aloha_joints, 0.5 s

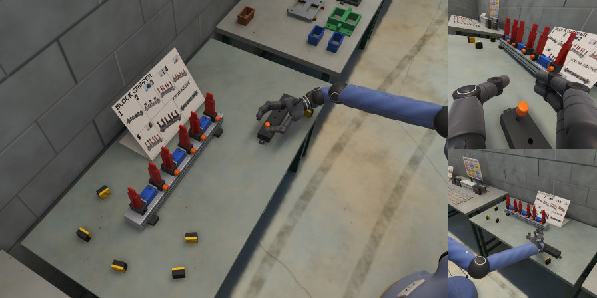R joints 55 62 -71 74 -22 51 131, 898 -411 125, 37 90 -22, 93 -34 17, 49, tips 0 -37 176, 15 35 178, -15 35 178. Torso joints 729. Base. Camera 299 433 1379, 41 -41 -82, -70 -71 0
[0.955, 1.076, -1.231, 1.298, -0.390, 0.882, 2.294, 0.32, 0.000, -0.037, 0.176, 0.015, 0.035, 0.178, -0.015, 0.035, 0.178, 0.729, 0.000, 0.000, 0.000]

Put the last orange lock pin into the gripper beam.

[0.868, 1.049, -1.129, 1.194, -0.381, 1.031, 2.428, 0.32, 0.000, -0.036, 0.176, 0.015, 0.035, 0.178, -0.015, 0.035, 0.178, 0.729, 0.000, 0.000, -0.001]
